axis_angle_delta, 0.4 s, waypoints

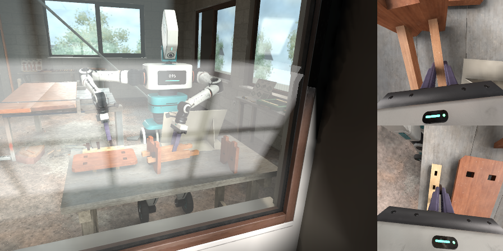R 244 -446 102, 1 13 -99, 100 -4 0, 7. L 476 -105 72, 2 -26 -97, -100 -9 0, 24. Base. Camera 1807 -562 668, -88 37 -30, 38 93 2

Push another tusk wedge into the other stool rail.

right position: 12.9 6.5 3.7; rotation: -0.18 0.75 0.64 3.0; gripper: 0.0
left position: 0.0 0.0 0.1; rotation: -0.93 0.08 -0.36 0.4; gripper: 0.0
base: 0.0 0.0 0.0
